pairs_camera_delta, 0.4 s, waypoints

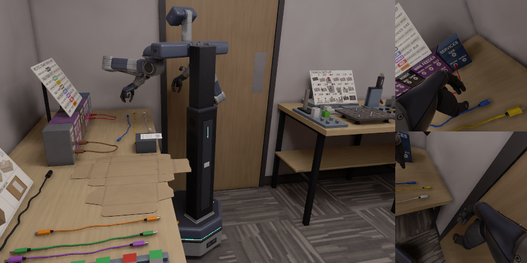R -164 -317 2267, -15 97 19, -79 -23 56, 29, tips 15 25 125, 24 68 125, 6 69 125, -10 40 66, -22 39 59. L -505 -225 2113, -13 90 41, 94 -1 33, 23, tips 15 -27 125, 24 -65 125, 6 -66 126, -10 -40 66, -22 -39 59. Base. Camera 667, 2 -94 -35

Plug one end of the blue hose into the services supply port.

R: position x=+0 y=+0 z=+0 grip=-1 thumb thumb_x=+0 thumb_y=+0 thumb_z=+0 index index_x=+0 index_y=-1 index_z=+0 middle middle_x=+0 middle_y=+0 middle_z=+0 ring ring_x=+0 ring_y=+0 ring_z=+0 little little_x=+0 little_y=+0 little_z=+0 | L: position x=-3 y=+71 z=+34 rotation rx=-0.1 ry=+0.5 rz=+0.1 grip=-1 thumb thumb_x=+0 thumb_y=+0 thumb_z=+0 index index_x=-1 index_y=-1 index_z=+0 middle middle_x=+0 middle_y=+0 middle_z=+0 ring ring_x=+0 ring_y=+0 ring_z=+0 little little_x=+1 little_y=-1 little_z=+1 | base forward=+0 left=+0 turn_left=+0.0
